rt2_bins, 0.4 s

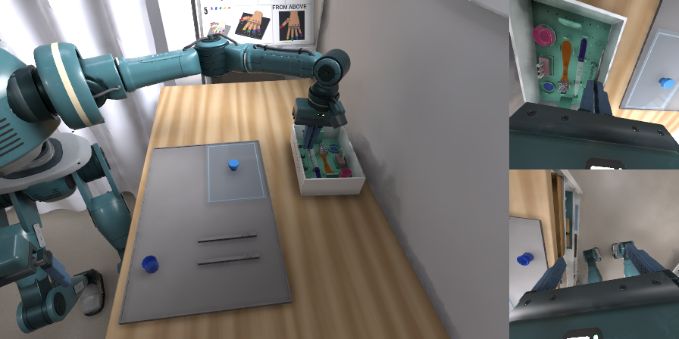R 413 54 92, 0 0 -100, 0 -100 0, 110. L 306 692 88, -4 -9 -100, -42 -90 10, 5. Base. Camera 737 307 565, -62 33 -72, 46 89 1

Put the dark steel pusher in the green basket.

0 128 128 128 128 128 128 0 129 127 101 128 128 128 254 128 128 128
